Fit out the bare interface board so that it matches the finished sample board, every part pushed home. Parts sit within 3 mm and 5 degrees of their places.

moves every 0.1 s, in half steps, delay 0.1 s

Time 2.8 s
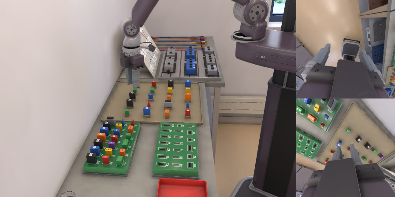C528 R479625517497600499439499579030e528516524 L604616383500600500419500559094e634511425

R493526530498538505500
R494526528498538505500
R494528528499538506500
R493528525499538506500
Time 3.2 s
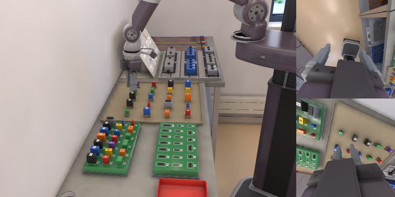C528 R477632524492600499464498593030e526520528 L604616383500600500419500559094e634511425

R493528525498538505500
R493528525498538505500
R494530524499536506500
R495532522499536506500
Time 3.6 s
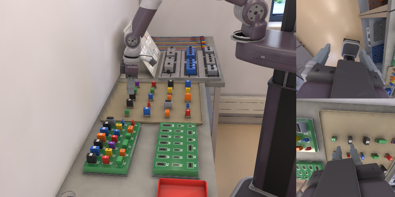C528 R474640530488599501496499600030e523526531 L604615384500600500419500559094e634511425

R497530521498534505500
R498526514498520504500
R500522509
R500512504
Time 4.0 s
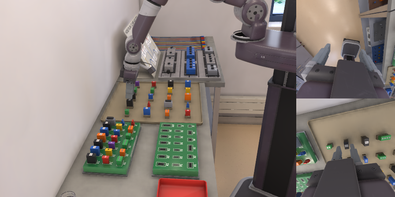C528 R473646533486599502512500599030e521531532 L604616383500600500419500559094e634511425

R502504501
hold
hold
hold
R502498501
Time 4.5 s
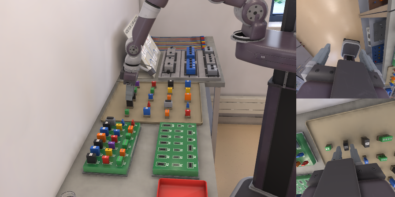C528 R473647533486599502512500599030e521533533 L604616383500600500419500559094e634511425

R502502501
R504516502
R503532503
R501532503
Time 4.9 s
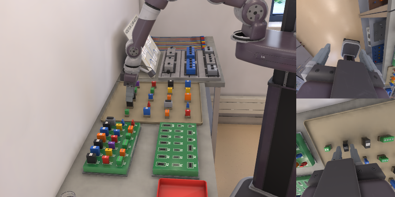C528 R473651533486599502511500599030e520536533 L604616383500600500419500559094e634511425

R502524501
hold
R503500499
hold
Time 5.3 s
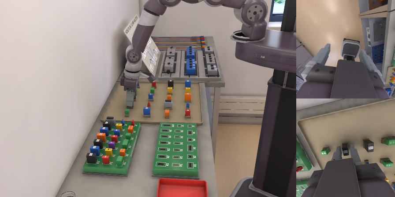C528 R473655533486599502511500599030e519539533 L604616383500600500419500559094e634511425

hold
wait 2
R504496502
hold
hold
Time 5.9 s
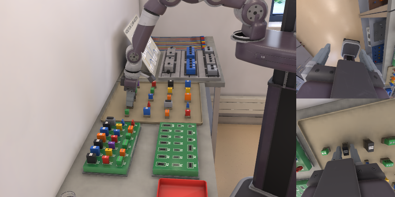C528 R473655533486599502511500599030e519539533 L604616383500600500419500559094e634511425

hold
R503496499500502500470
hold
hold
hold
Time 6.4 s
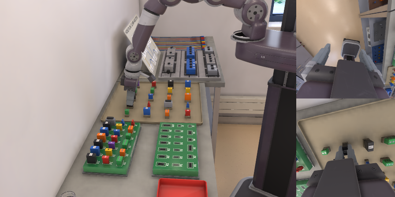C528 R473654533486599502512500599015e519539533 L604616383500600500419500559094e634511425

R504488502
R504470502
R505450494
R511434476
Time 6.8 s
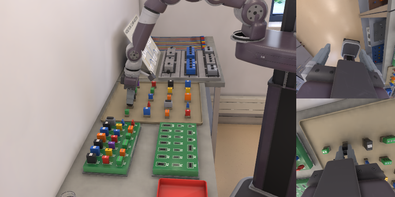C528 R473652533486599502512500599015e520536533 L604616383500600500419500559094e634511425

R516438450
R521458419
R527478400
R530490395
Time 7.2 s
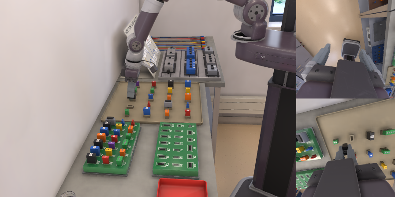C528 R477640520486599502513500599015e525525522 L605615383500600500419500559094e634511425

R530494395
R532498396
R533498397
R533500397
